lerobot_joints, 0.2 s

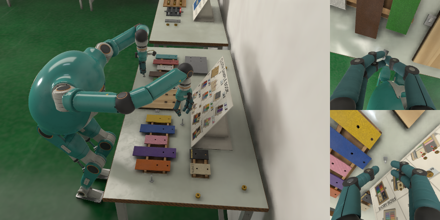R joints 128 44 -71 61 96 -103 -6, 630 -103 937, 0 0 -100, 62 79 0, 25, tips 0 -22 146, 12 21 147, -12 21 147. L joints 87 88 -22 139 -64 107 8, 336 251 916, 0 0 -100, 35 -94 0, 0, tips 0 7 145, 12 -8 146, -12 -4 145. Torso joints 329. Base. Camera 733 -1143 1813, -14 76 -64, 98 19 1
{"right_j1.pos": 127.9, "right_j2.pos": 44.1, "right_j3.pos": -71.0, "right_j4.pos": 61.0, "right_j5.pos": 96.1, "right_j6.pos": -102.8, "right_j7.pos": -5.6, "right_grip.pos": 20, "right_thumb_x.pos": 0.0, "right_thumb_y.pos": -21.9, "right_thumb_z.pos": 145.7, "right_index_x.pos": 11.5, "right_index_y.pos": 20.7, "right_index_z.pos": 146.7, "right_middle_x.pos": -11.5, "right_middle_y.pos": 20.7, "right_middle_z.pos": 146.7, "left_j1.pos": 86.9, "left_j2.pos": 88.4, "left_j3.pos": -22.4, "left_j4.pos": 138.7, "left_j5.pos": -64.4, "left_j6.pos": 106.7, "left_j7.pos": 8.2, "left_grip.pos": 0, "left_thumb_x.pos": 0.0, "left_thumb_y.pos": 6.6, "left_thumb_z.pos": 144.9, "left_index_x.pos": 11.5, "left_index_y.pos": -8.1, "left_index_z.pos": 146.5, "left_middle_x.pos": -11.5, "left_middle_y.pos": -4.0, "left_middle_z.pos": 145.3, "t1.pos": 329.2, "forward.pos": 0.0, "left.pos": 0.0, "turn_left.pos": 0.0}

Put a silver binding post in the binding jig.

{"right_j1.pos": 127.6, "right_j2.pos": 44.2, "right_j3.pos": -71.5, "right_j4.pos": 61.2, "right_j5.pos": 96.3, "right_j6.pos": -102.3, "right_j7.pos": -5.5, "right_grip.pos": 20, "right_thumb_x.pos": 0.0, "right_thumb_y.pos": -22.2, "right_thumb_z.pos": 145.6, "right_index_x.pos": 11.5, "right_index_y.pos": 20.7, "right_index_z.pos": 146.8, "right_middle_x.pos": -11.5, "right_middle_y.pos": 20.7, "right_middle_z.pos": 146.8, "left_j1.pos": 96.4, "left_j2.pos": 82.8, "left_j3.pos": -33.4, "left_j4.pos": 134.9, "left_j5.pos": -68.0, "left_j6.pos": 107.7, "left_j7.pos": 11.8, "left_grip.pos": 0, "left_thumb_x.pos": 0.0, "left_thumb_y.pos": 2.0, "left_thumb_z.pos": 142.2, "left_index_x.pos": 11.5, "left_index_y.pos": -2.2, "left_index_z.pos": 144.3, "left_middle_x.pos": -11.5, "left_middle_y.pos": -3.7, "left_middle_z.pos": 144.4, "t1.pos": 332.7, "forward.pos": 0.0, "left.pos": 0.0, "turn_left.pos": 0.0}
